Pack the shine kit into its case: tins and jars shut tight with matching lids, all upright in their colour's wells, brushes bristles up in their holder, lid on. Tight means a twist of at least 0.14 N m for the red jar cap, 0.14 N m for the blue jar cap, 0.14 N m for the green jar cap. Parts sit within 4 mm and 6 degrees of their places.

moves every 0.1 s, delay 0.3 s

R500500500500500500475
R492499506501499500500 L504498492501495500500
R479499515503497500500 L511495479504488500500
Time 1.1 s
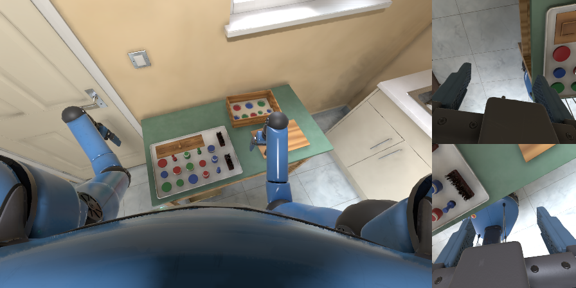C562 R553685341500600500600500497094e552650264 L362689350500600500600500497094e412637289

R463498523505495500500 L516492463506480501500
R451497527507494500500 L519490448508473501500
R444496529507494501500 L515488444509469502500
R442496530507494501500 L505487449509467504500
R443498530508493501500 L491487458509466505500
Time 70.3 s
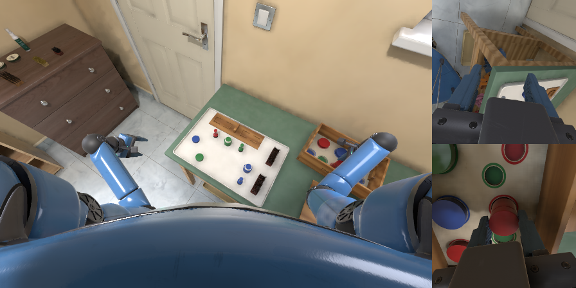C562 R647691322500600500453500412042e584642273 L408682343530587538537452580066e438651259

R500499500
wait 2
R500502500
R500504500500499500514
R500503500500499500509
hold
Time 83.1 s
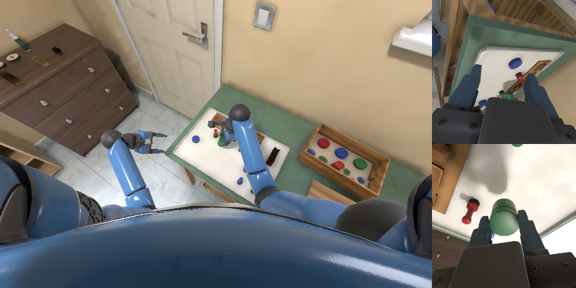C563 R506680350477597507528513405042e543647273 L438681347560573531516451585066e440651259

R489490489519457504500 L563493488482501475500
R492492492518459501500 L559498491485501480500
R496495495518461499500 L553502496490501486500
R498498498517464498500 L545506499494500492500
R499500499515468497500 L537508501
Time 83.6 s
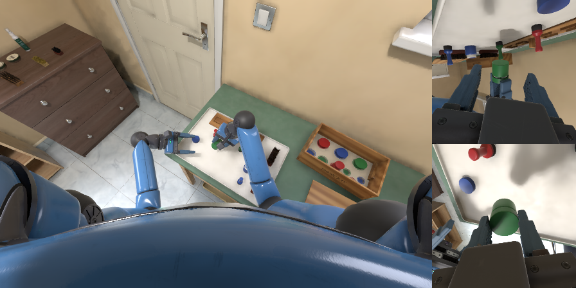C562 R500674343461591511586540468042e546650266 L475677343590542514497475597066e442651257

R500500500511476497500 L527508502
R500499500507485498500 L518506502500500500460
R500499500503493499500 L509503501500500500460
L502500500501499500460
L499500500501499500460
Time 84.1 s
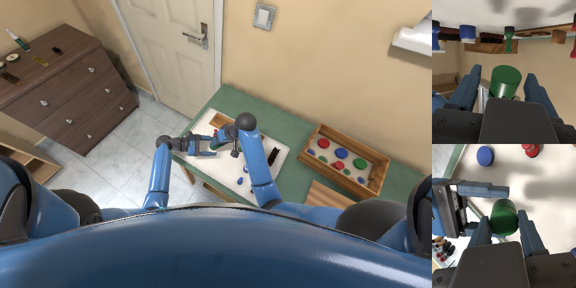C562 R498673342458590511586536536042e546650264 L498680342595530509495486599066e444651257

L500500499500500500460
L500500499500501500490
L500500499500501500490
L500500499500500500490
hold
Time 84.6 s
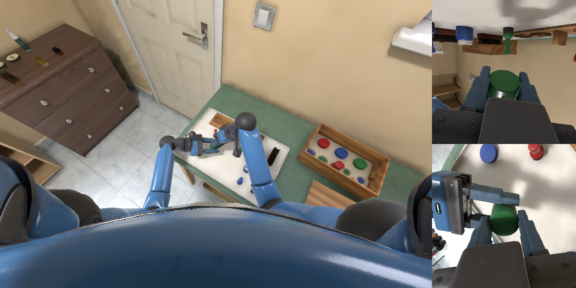C562 R498673341458590510584534542042e546650265 L500681343595530510494486599041e444651258

hold
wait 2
R500499501491522502500
R500500501480544505500
R500500501477552506500
R500500501476553506500
